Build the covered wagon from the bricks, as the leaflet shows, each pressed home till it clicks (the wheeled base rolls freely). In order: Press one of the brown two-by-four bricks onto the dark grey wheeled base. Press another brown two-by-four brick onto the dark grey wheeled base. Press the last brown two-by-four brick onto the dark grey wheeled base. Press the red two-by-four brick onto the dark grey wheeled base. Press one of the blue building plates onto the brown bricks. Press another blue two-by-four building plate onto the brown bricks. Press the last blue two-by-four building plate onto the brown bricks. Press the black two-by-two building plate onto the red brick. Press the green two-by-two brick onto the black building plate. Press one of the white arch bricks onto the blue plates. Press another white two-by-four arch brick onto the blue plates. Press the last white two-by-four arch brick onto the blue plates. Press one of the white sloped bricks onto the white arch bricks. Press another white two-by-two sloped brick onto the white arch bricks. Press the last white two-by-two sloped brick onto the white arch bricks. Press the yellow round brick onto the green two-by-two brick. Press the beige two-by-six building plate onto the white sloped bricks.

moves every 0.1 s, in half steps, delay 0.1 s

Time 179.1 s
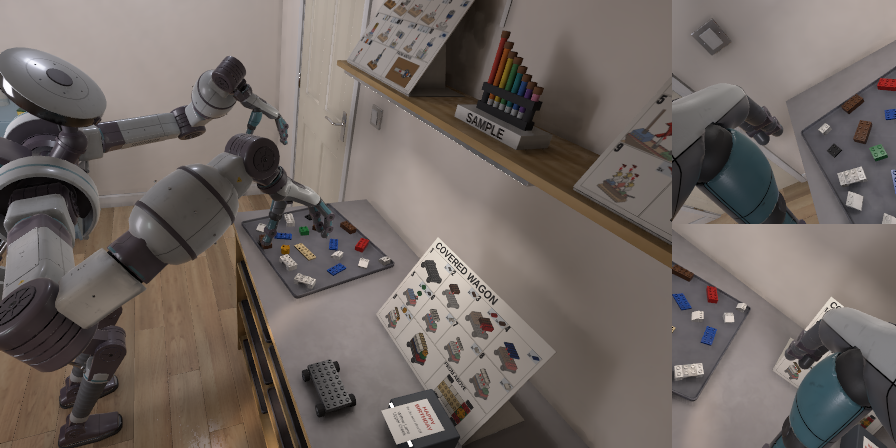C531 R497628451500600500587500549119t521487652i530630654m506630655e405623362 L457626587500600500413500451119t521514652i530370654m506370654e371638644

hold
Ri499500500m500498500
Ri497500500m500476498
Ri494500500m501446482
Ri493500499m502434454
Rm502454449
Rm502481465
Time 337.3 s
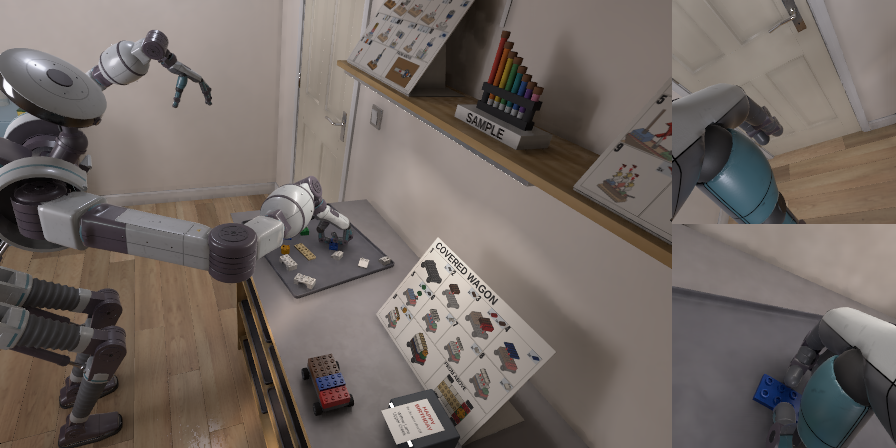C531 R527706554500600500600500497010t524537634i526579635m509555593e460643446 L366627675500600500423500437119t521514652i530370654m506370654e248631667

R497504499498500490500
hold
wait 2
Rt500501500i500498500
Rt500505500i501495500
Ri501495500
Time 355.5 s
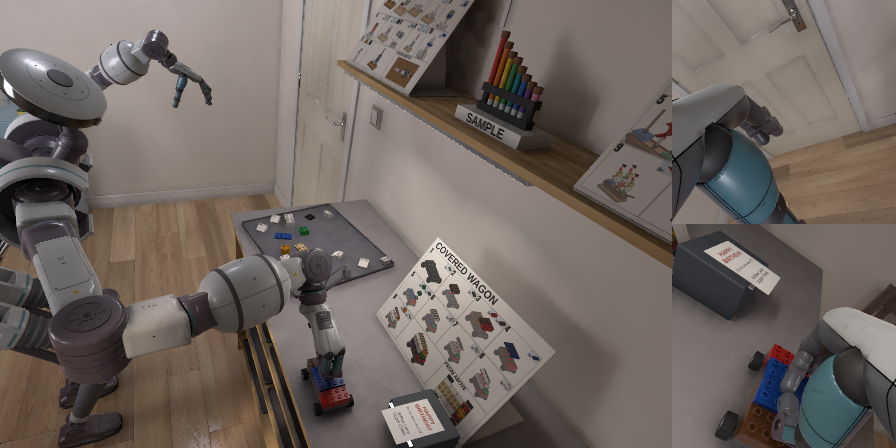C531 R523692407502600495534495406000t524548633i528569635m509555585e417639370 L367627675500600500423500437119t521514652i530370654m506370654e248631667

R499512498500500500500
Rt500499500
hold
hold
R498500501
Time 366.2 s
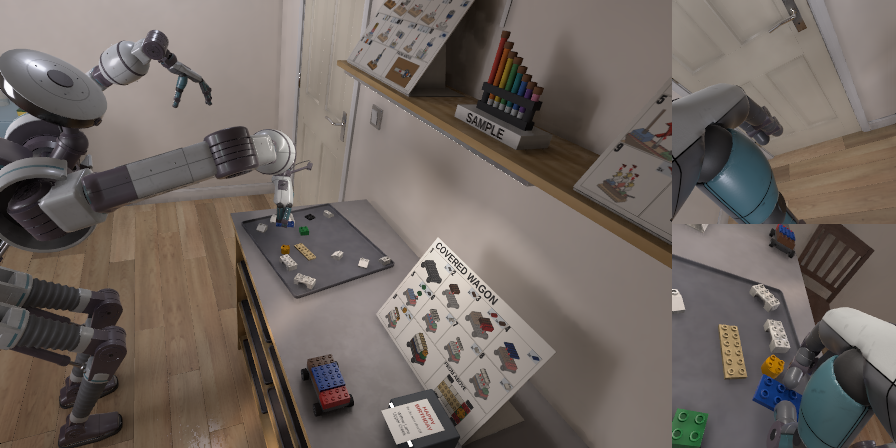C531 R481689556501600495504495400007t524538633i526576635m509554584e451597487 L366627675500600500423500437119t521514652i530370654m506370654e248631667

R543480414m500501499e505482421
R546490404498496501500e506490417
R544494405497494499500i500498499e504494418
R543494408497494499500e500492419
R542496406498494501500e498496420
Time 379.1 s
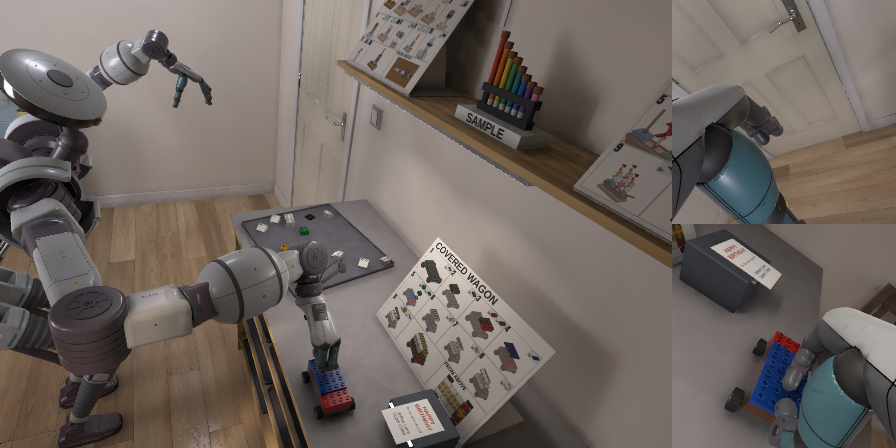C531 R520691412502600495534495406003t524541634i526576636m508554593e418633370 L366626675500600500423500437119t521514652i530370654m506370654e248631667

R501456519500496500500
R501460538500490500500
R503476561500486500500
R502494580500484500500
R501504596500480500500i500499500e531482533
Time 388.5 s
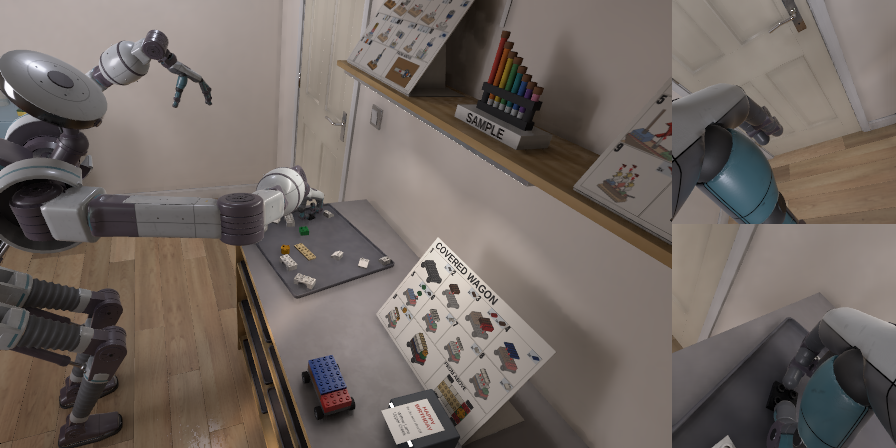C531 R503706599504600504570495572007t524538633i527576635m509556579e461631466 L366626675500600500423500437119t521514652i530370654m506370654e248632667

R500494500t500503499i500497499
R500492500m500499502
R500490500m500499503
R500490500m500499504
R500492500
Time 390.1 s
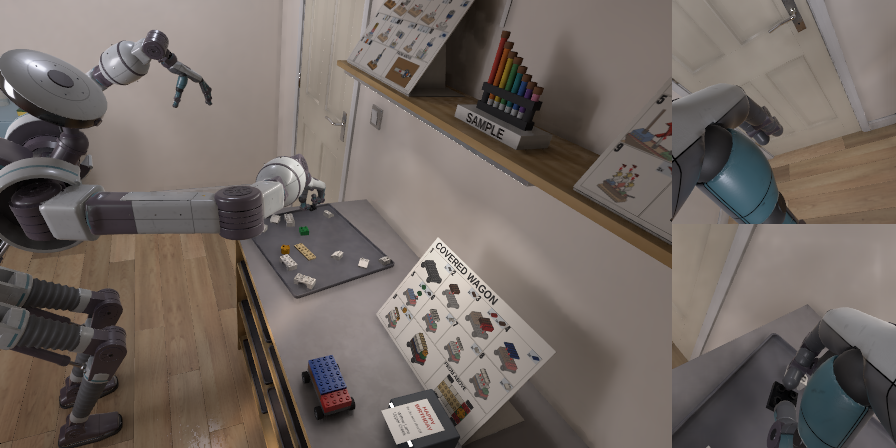C531 R503693597504600504570494571007t524538633i526576636m509555583e460625463 L366627675500600500423500437119t521514652i530370654m506370654e248631667

R513470419499506503500e495488427
R517478406e492490414 Le497494499
R514496395500504500500t500504499i501496498m500500499e489502406
R514498395500506500500t500503499m500500498e484502404
R515490396500506500500t500504499e480500405
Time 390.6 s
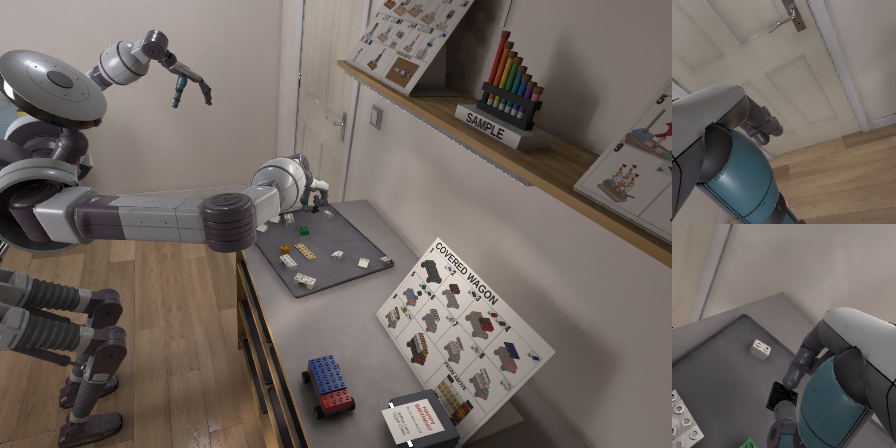C531 R506686575504600504572494569007t524539633i526576636m509555583e458622443 L366627674500600500423500437119t521514652i530370654m506370654e248632667

R514492395498506501500i501495498m500501498e475502409
R514498393499506503500t501505498m500501498e474508412 Le500500500
R515492396500506500500t501506498i501494497e470504413
R514502393498506501500m500500499e466512414
R516494394500508500500m500500499e463508416
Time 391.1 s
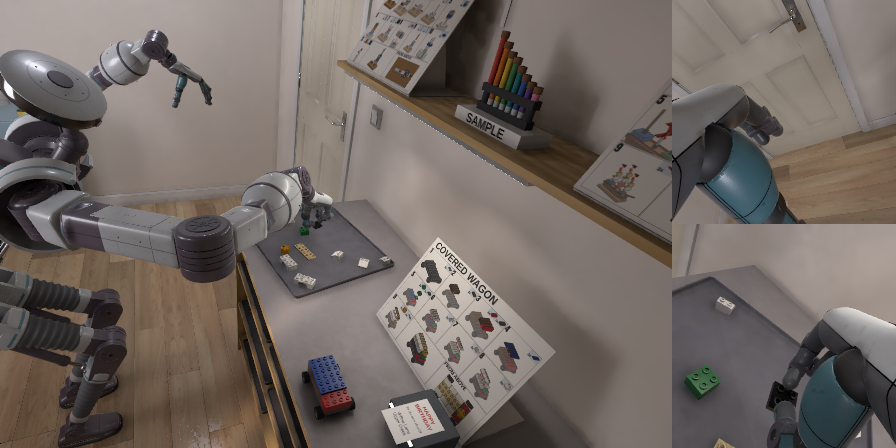C531 R510684547505600504576494565007t524538633i527576636m509556580e452623418 L366627674500600500423500437119t521514652i530370654m506370654e248632667

R514496395501508502500e460510421
R513496397498508501500t500504498i501496498e460510427
R513496402498508501500t500503499i500498499m500500501e459512430
R515496401500508500500i500497499m500499503e456514433
R516496398500508500500e455514436
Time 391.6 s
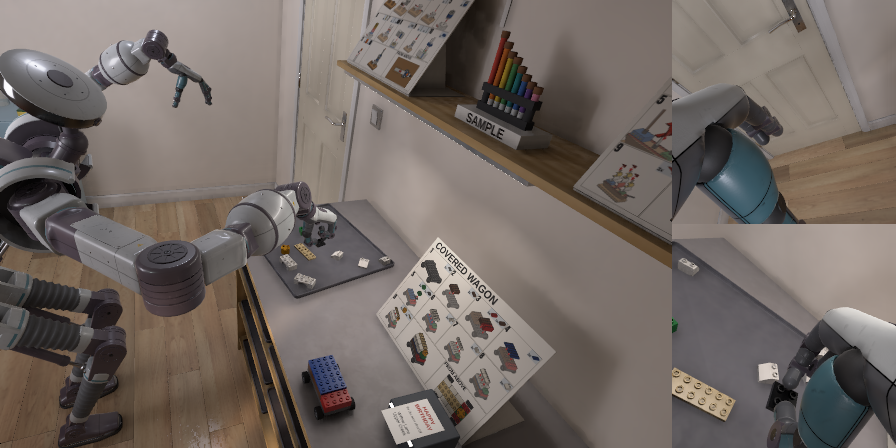C531 R514683519505600504580494559007t524538633i527576635m509556579e441626397 L366626675500600500423500437119t521514652i530370654m506370654e248631667

R518494398500508500500m500499503e454514438
R517494396500506500500e453516441
R514496393500506500500e449518442
R512498393498508501500e448518445
R513498395498508501500e450516450
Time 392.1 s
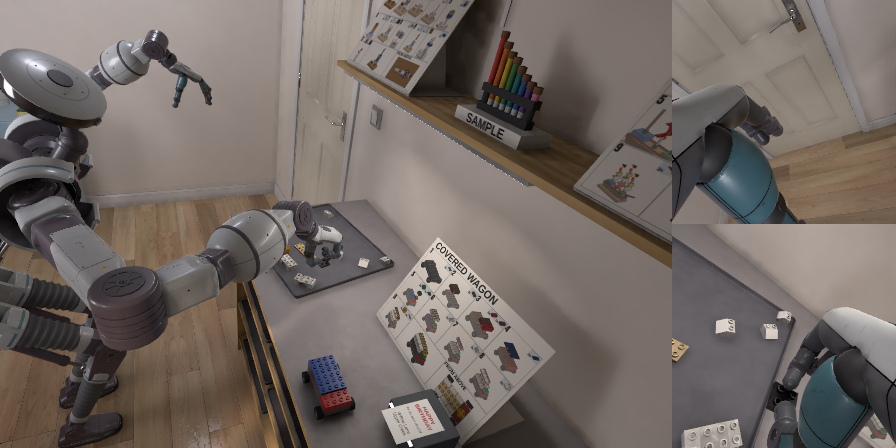C531 R518682491506600504584493554006t524539633i526576636m509554583e428630380 L366627675500600500423500437119t521514652i530370654m506370654e248631667

R513498397500508500500 Le505506502
R515498396500508500500
R514498395500508500500
R514496395500508500500
R514498395498508501500
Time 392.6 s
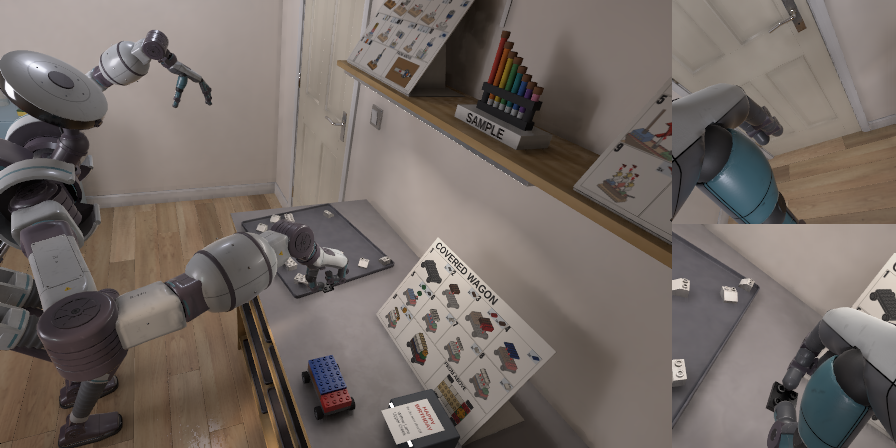C531 R521681463506600504588493547006t524539633i526576636m509554583e414636367 L366626675500600500423500437119t521514652i530370654m506370654e248632667

R514498395500508500500i501497498m500501499
R513500397500506500500
R513500395498506501500
R513498395498508501500
R513498395500508500500t500504498e467516480 Le501500502
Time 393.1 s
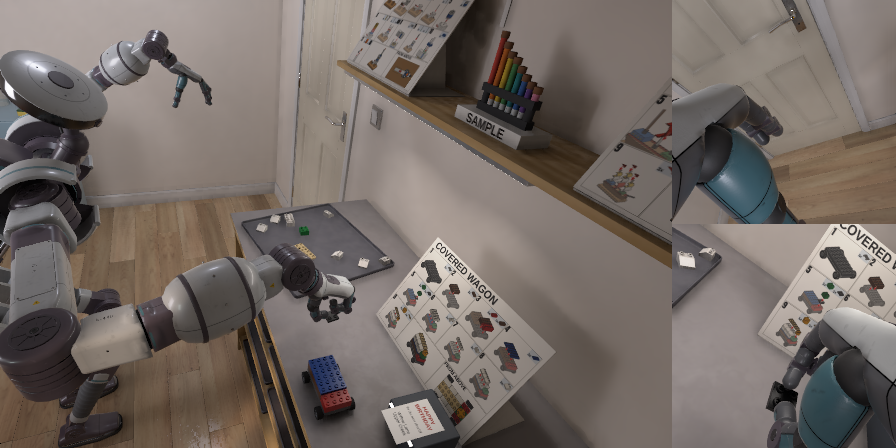C531 R525681435506600503591493542007t524538634i527576635m509555582e403639360 L366626675500600500423500437119t521514652i530370654m506370654e248632667

R513498395499506498500i500497499m500500499e470516483
R515498396499504498500e472514487
R514500399500504500500t501504498i501496498m500500498
R515502401500506500500t501505498i501495498
R514506410m500500498
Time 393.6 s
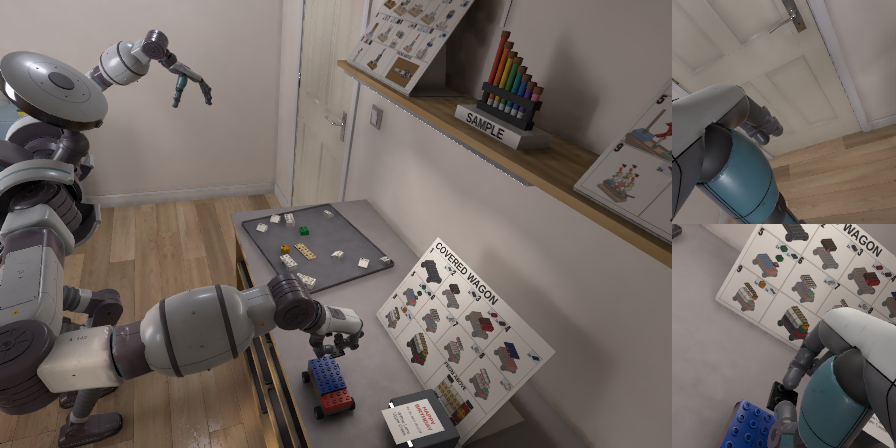C531 R528680407507600503593492537007t524539633i526576636m509555581e395642356 L366626675500600500423500437119t521514652i530370654m506370654e248632667

R510512424497504499500i501494497
R506528447t501506498
R503540467
R503540484e496510500 Le501500502
R502534493t501504498i501495498
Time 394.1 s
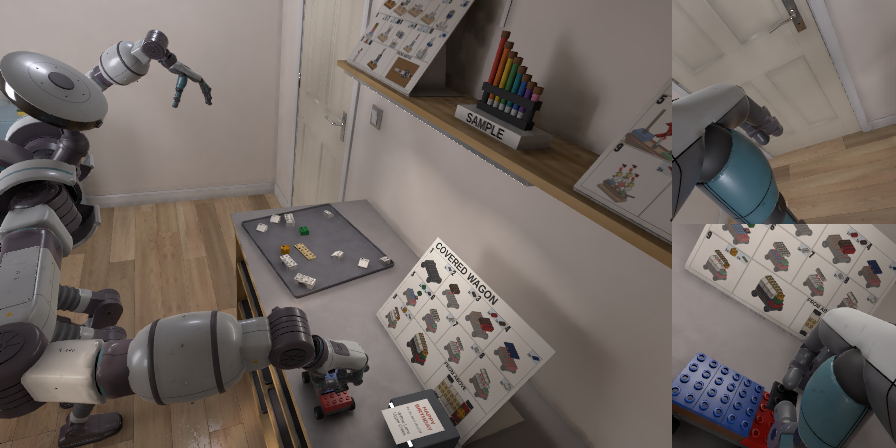C531 R531686389507600503594492534007t524539633i527576635m509555579e393643354 L366626675500600500423500437119t521514652i530370654m506370654e248632667

R500522500t500503499i500497499m500500501
R498514501m500500502
R500504500m500500503
Rm500499503
hold
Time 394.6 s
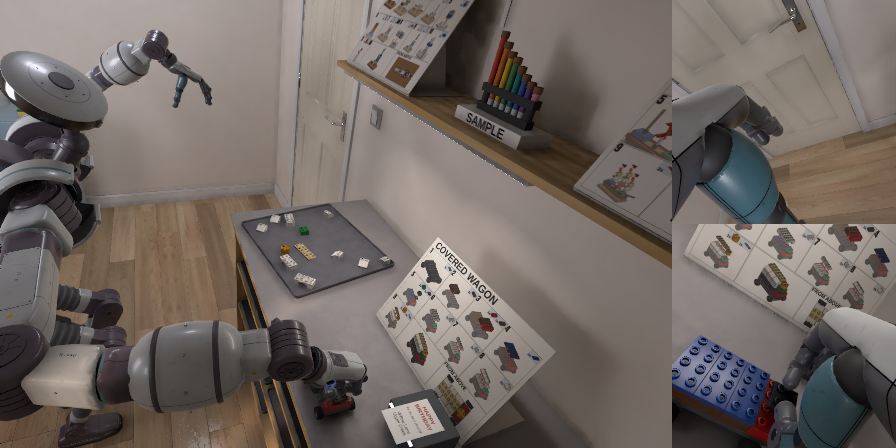C531 R531691388508600502594492534007t524539633i526576636m509555581e392644354 L366626675500600500423500437119t521514652i530370654m506370654e248632667

hold
R499502503
R497504503501502502500
R494506502
R496506501499502503500
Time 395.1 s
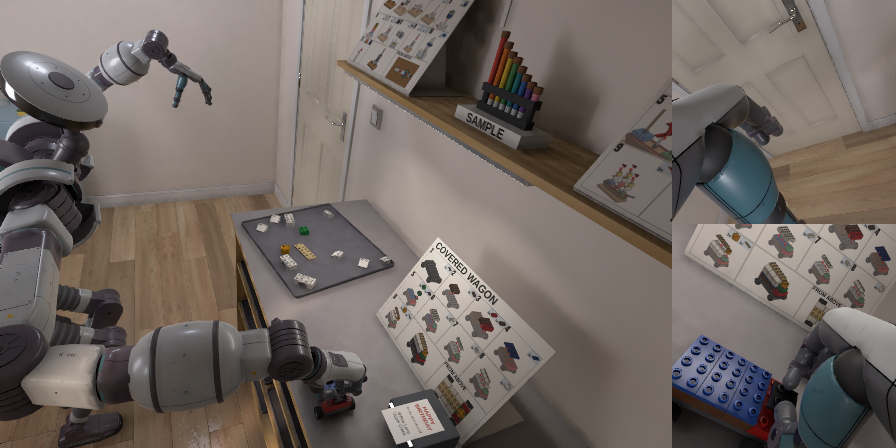C531 R531692388507600502594493533006t524539633i526576636m509554583e392644354 L366626675500600500423500437119t521514652i530370654m506370654e248632667

R496506501
R499504503
hold
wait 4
R502500499498502501500
R502502499
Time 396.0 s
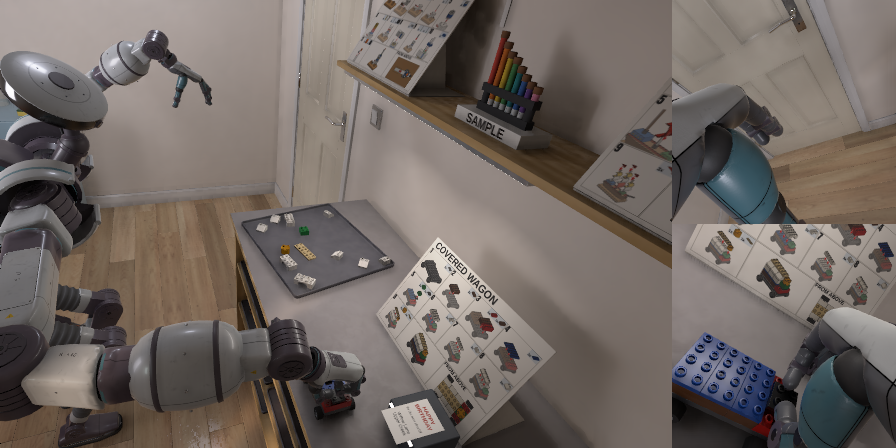C531 R530693389506600502594494533006t524539633i526576636m509554583e392644354 L366626675500600500423500437119t521514652i530370654m506370654e248632667

R500504500500500500500
R500504500
R500504500
hold
R500504500
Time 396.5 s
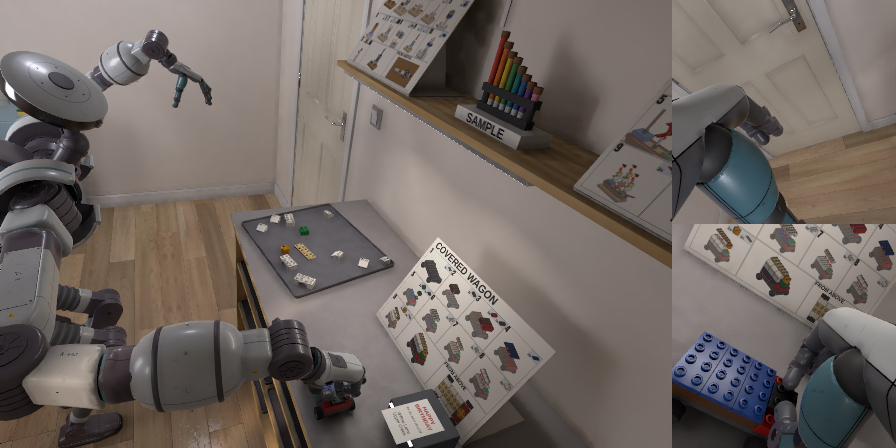C531 R530694389506600501594494532006t524539633i526576636m509554583e392644354 L366626675500600500423500437119t521514652i530370654m506370654e248632667

R500506500t501503499m500500501
R500506500
R500500500t501504499i501496498m500501500
Rm500501498
hold
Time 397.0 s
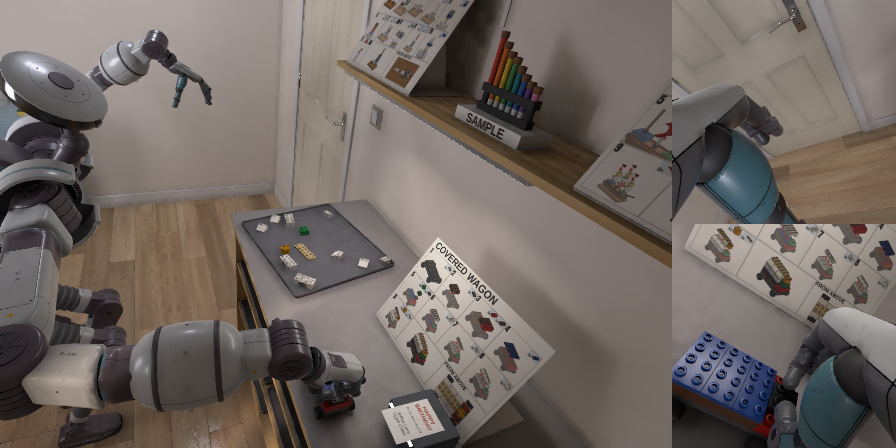C531 R530694389506600501594494532006t524539633i526576636m509555584e392643354 L366627675500600500423500437119t521514652i530370654m506370654e248632667

Rm500500498
hold
hold
R500502500t501503499
R500506500m500500501
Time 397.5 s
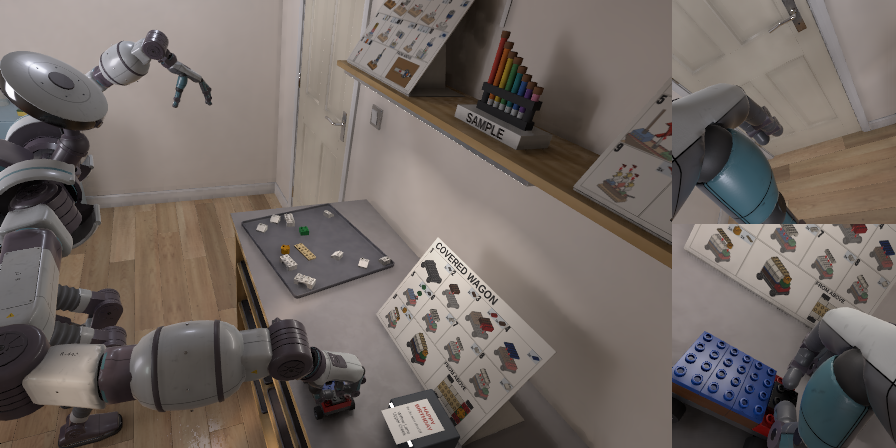C531 R530694389506600501594494532007t524539634i527576636m509555581e392643354 L366626675500600500423500437119t521514652i530370654m506370654e248632667

R500512500m500500502
R502516499
R501518497t501504499m500499500
R501518497t501505499m500500498
R501518497i501495498m500501497
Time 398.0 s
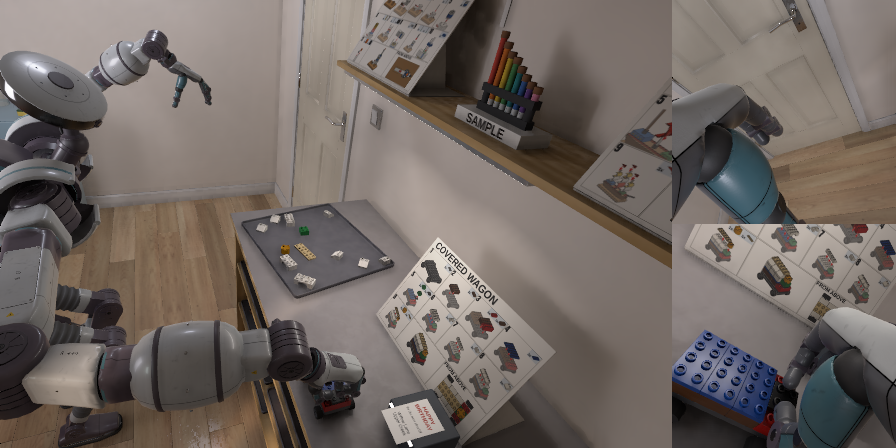C531 R530694389506600501594494532007t524538633i527576635m509555583e393643354 L366627675500600500423500437119t521514652i530370654m506370654e248632667

R502520499t501506498i501494498
R502520499m500500498
R501522497m500500499
R503522497
R503524497
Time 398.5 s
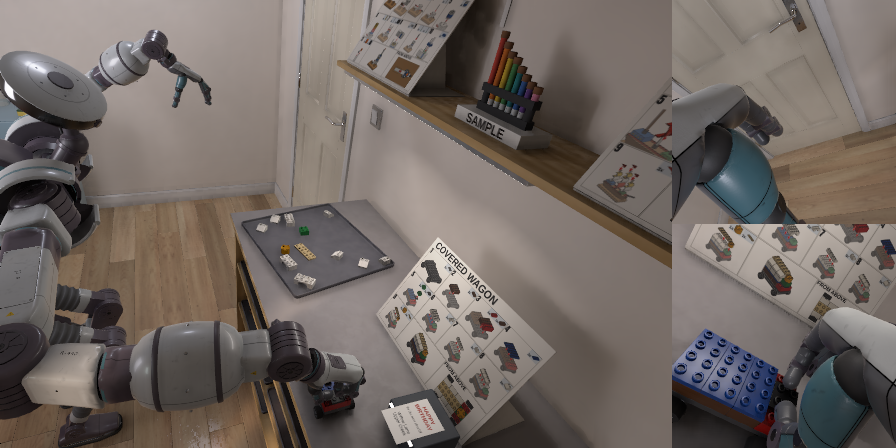C531 R530695389506600502594494532007t524538632i527576635m509556579e392643354 L366627675500600500423500437119t521514652i530370654m506370654e248632667

hold
hold
hold
hold
R503526497
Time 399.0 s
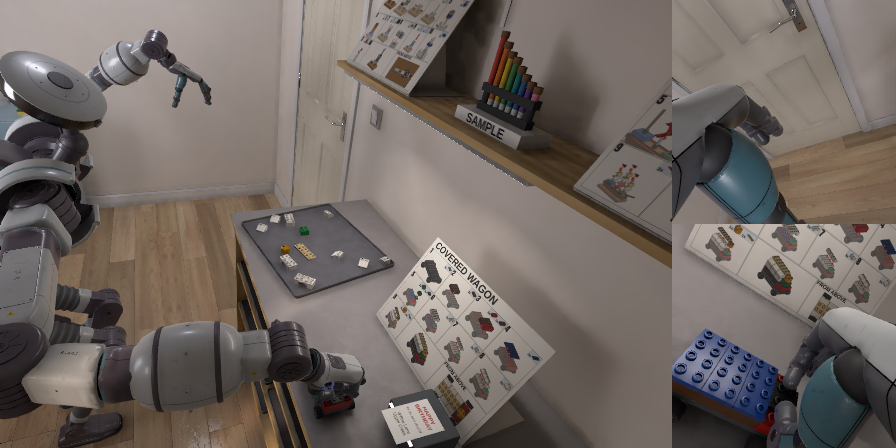C531 R530695389506600502594494532008t524538632i527576634m509556579e393643354 L366627675500600500423500437119t521514652i530370654m506370654e248632667

hold
hold
hold
R504510499
R503512497
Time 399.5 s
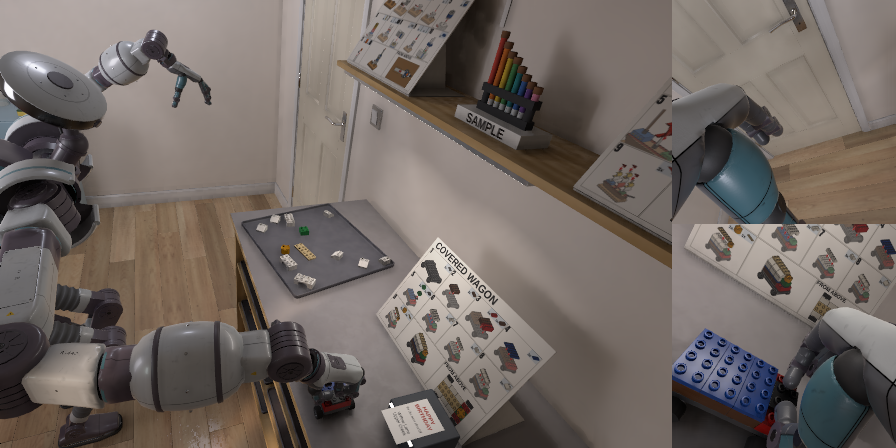C531 R530695389506600502594494532008t524538632i527576634m509556579e393643354 L366627675500600500423500437119t521514652i530370654m506370654e248632667

R503510497
R502506499
R502502499
R502500499
hold
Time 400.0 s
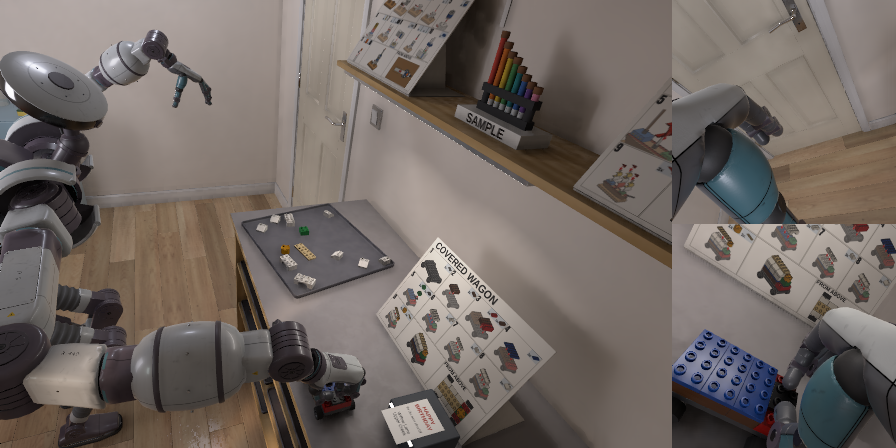C531 R530695389506600501594494533007t524538633i527575635m509556579e393643354 L366626675500600500423500437119t521514652i530370654m506370654e248632667

hold
Rt501505498i501496498
Rt500502499i500498499
Rt500499500i500501500
hold
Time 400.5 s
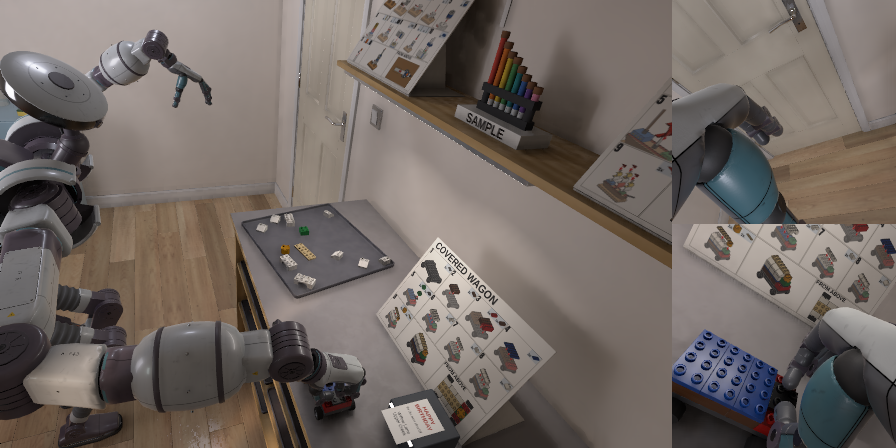C531 R530695389506600501594494533007t524538633i527575635m509556579e393643354 L366626675500600500423500437119t521514652i530370654m506370654e248632667

Rt500499500
Rt500498500i500502500
Rt500497500i499503500
Rt500497500
Ri500502500
hold
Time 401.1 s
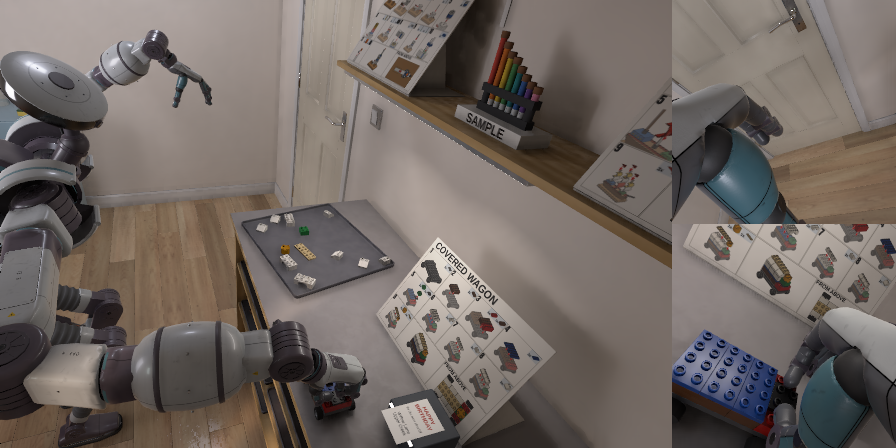C531 R531695389506600501594494532012t524535633i526579635m509556579e393643354 L366626675500600500423500437119t521514652i530370654m506370654e248632667

hold
R498494501e500484500 Le492488496
R498486501
R499474503i499501500m500499503
R499468503t500501500m500499508
R499456515m500498509
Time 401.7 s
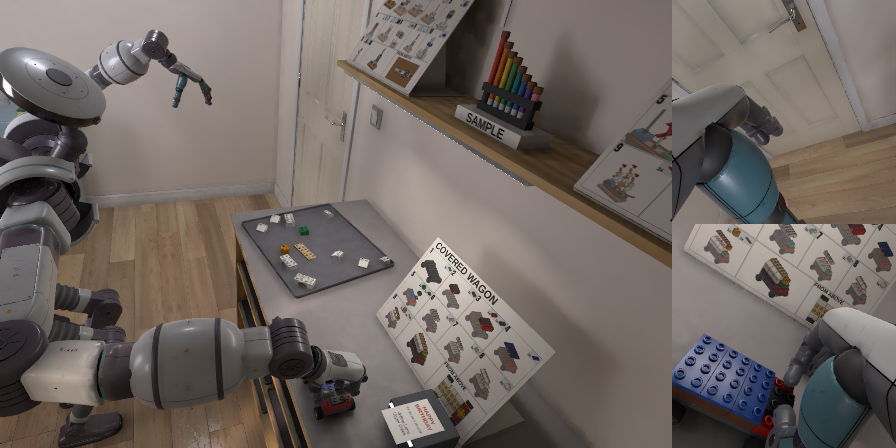C531 R530692389506600501594494532013t524534633i526580635m509555580e393641354 L366627674500600500423500437119t521514652i530370654m506370654e247630667

R497458531m500500509
R493470556
R490488578m500501504
R490498593
R489502602t500501501
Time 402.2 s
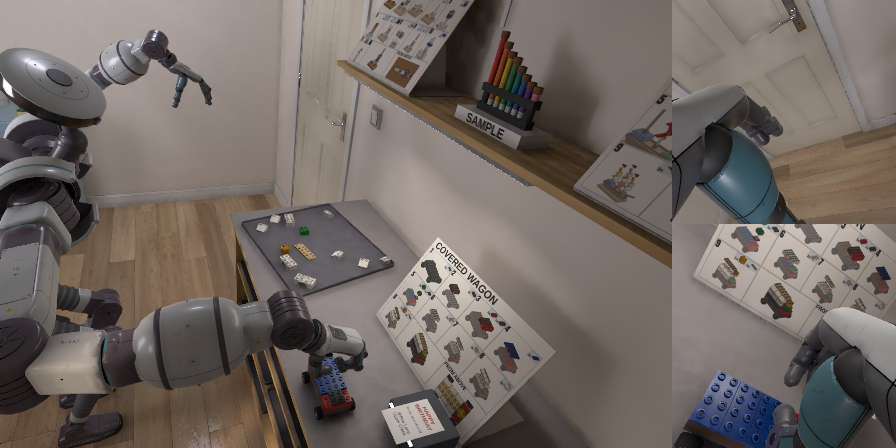C531 R529683400506600501594494532012t524535633i526580635m509555592e394640355 L366626675500600500423500437119t521514652i530370654m506370654e247630667

R488502607
R488502607i500499500
R487500605t500501499i500498499m500500499
R487498603t500501500i500499500m499500500
R487498603
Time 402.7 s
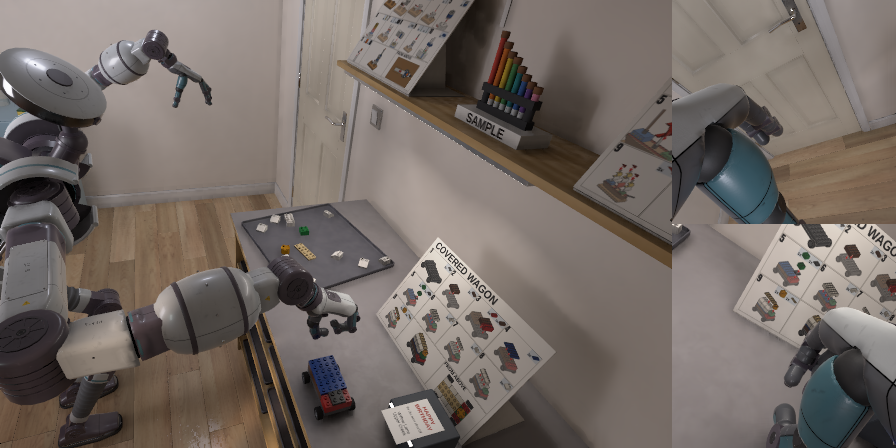C531 R526684428506600501594494532011t524536633i526580635m509555593e401638359 L366626675500600500423500437119t521514652i530370654m506370654e247630667

R487500605m500500501
R487502605
R487504603e548488531
R487502603
R483500604
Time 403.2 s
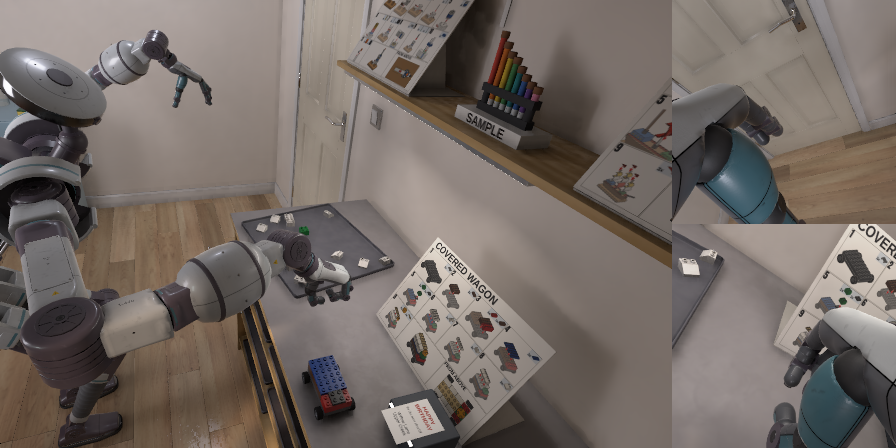C531 R522684456506600501594494532010t524537634i526579635m509555593e412636366 L366626675500600500423500437119t521514652i530370654m506370654e247630667

R480504603501500502500
R480502603e551478545 Le500502500
R480502601e551474547
R477500600e548480550
R477506600e550488554
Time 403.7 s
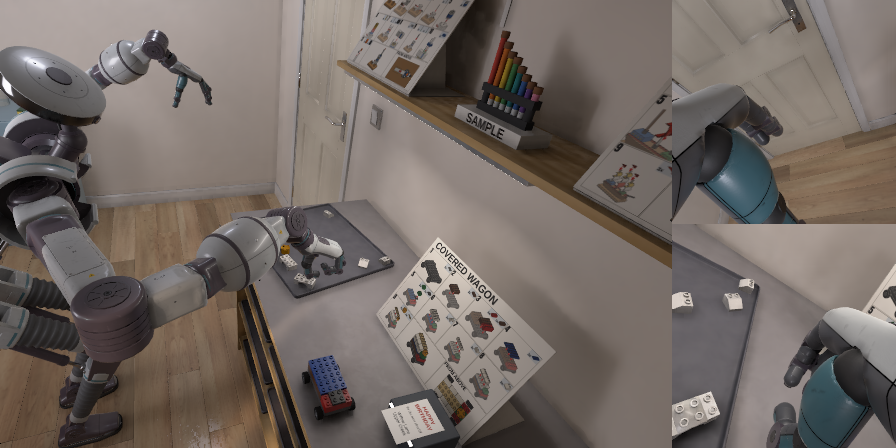C531 R517684484505600502595495532010t524537634i526579635m509555593e426631378 L366626675500600500423500437119t521514652i530370654m506370654e247630667

R480506601e550488560
R479510599e551490564
R477510600e548490567 Le497498499
R478508602e548488572
R479500604
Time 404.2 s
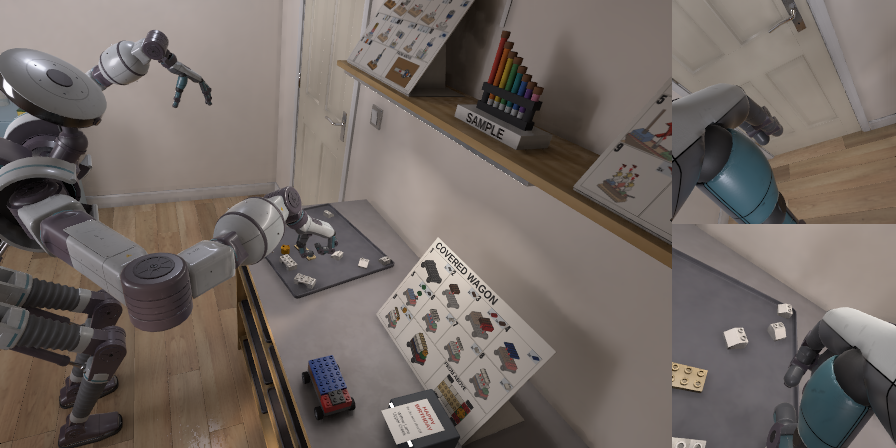C531 R511687510505600501595495532010t524537634i526579635m509555593e439629394 L366627675500600500423500437119t521514652i530370654m506370654e248631667

R476506603
R476504603e543492582
R478504602e540488585 Le503504501
R480504601e535492589
R480498603e532490593 Le495492498
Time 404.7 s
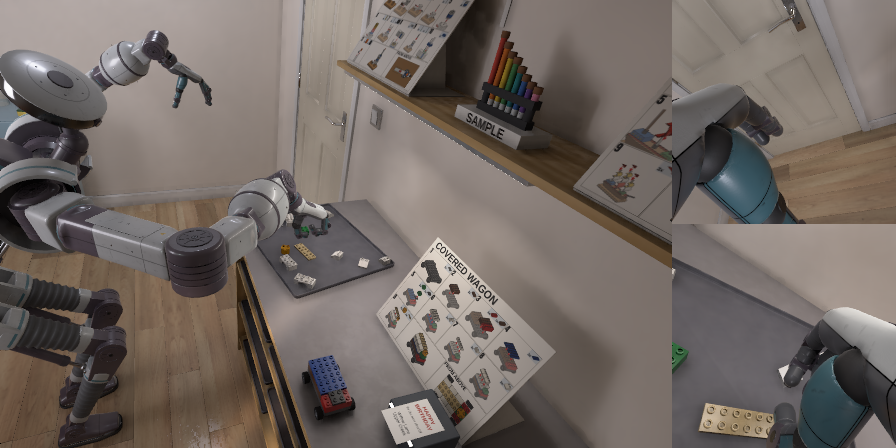C531 R505688538505600501595495532010t524537634i526579635m509555593e451626416 L366627675500600500423500437119t521514652i530370654m506370654e248631667

R479508599e529496591
R481510594e524500587 Le503508501
R484508585e518498577
R484520561
R488538536
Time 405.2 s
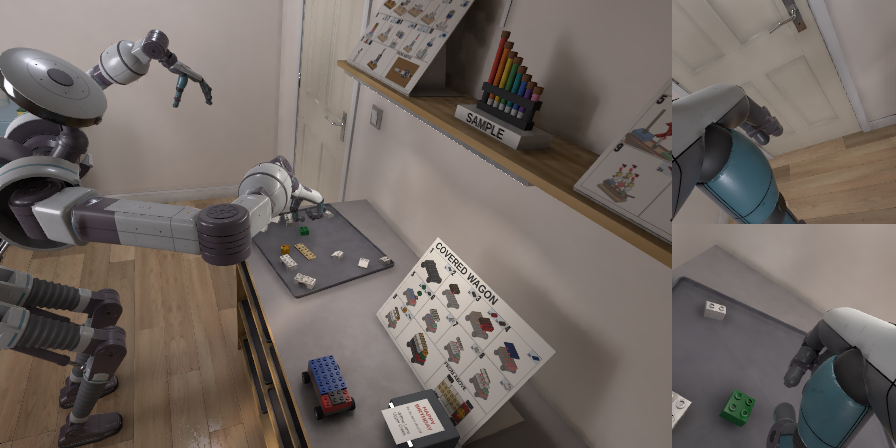C531 R501689564505600501595495532010t524537634i526579635m509555593e458624440 L367626675500600500423500437119t521514652i530370654m506370654e247630667

R496538518
R500536506
R500526500
R498514501
hold
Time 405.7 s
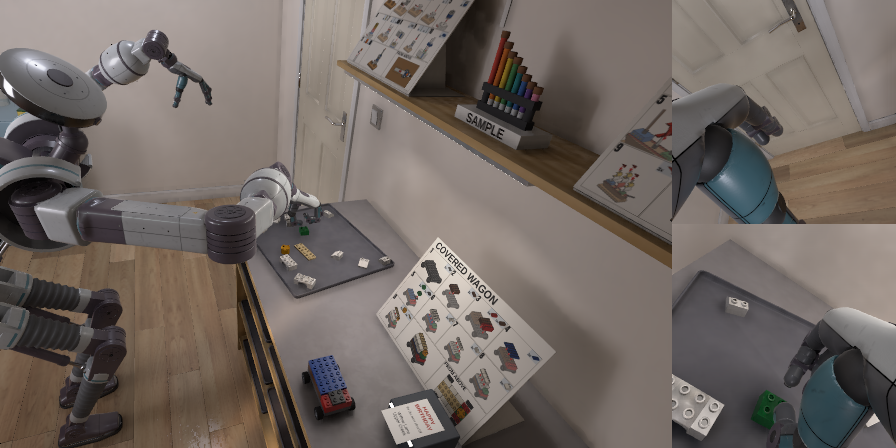C531 R499698569505600501595495532010t524537634i526579635m509555593e459629445 L367627675500600500423500437119t521514652i530370654m506370654e248631667

hold
hold
hold
R500506500
R499510498
R499512498e500498500
